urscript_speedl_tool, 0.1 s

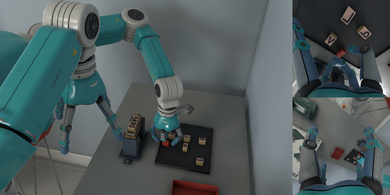R -117 380 435, 0 100 0, 44 0 90, 126, tips 0 -73 123, 72 0 123, 0 72 123, -72 0 123. L 68 681 698, 0 100 0, 94 0 -35, 40, tips 0 26 123, 99 0 106, 0 -27 123, 17 0 87. Camera 704, 0 58 81, 100 0 0

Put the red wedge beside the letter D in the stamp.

speedl(in_tool([0.000, 0.000, 0.000, 0.00, 0.00, 0.00]), a=5) # right
rq_move(0) # right
set_thumb([0.000, 0.000, 0.000]) # right
set_index([0.000, 0.000, 0.000]) # right
set_middle([0.000, 0.000, 0.000]) # right
set_ring([0.000, 0.000, 0.000]) # right
speedl(in_tool([0.000, 0.000, 0.000, 0.00, 0.00, 0.00]), a=5) # left
rq_move(181) # left
set_thumb([0.000, -0.040, 0.000]) # left
set_index([0.000, 0.000, 0.000]) # left
set_middle([0.000, 0.052, 0.001]) # left
set_ring([0.000, 0.000, 0.000]) # left
